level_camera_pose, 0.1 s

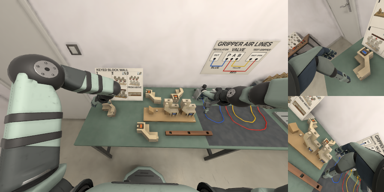R 309 413 307, 0 100 0, 4 0 100, 77, tips 12 -7 104, 18 81 107, 3 85 105, -10 85 102. L -278 511 393, 0 96 29, 100 0 0, 80, tips 12 7 104, 18 -85 105, 3 -85 105, -11 -86 102. Base. Camera 727, 0 75 67, 100 0 0
R577603327500600500504500600077t500500500i500500500m500500500r500500500 L431628348500596529600500500080t500500500i500500500m500500500r500500500 B500500500

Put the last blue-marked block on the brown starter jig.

Rt500500501i500504499m500499500r500501499 L431634350500596529600500500080r500499500
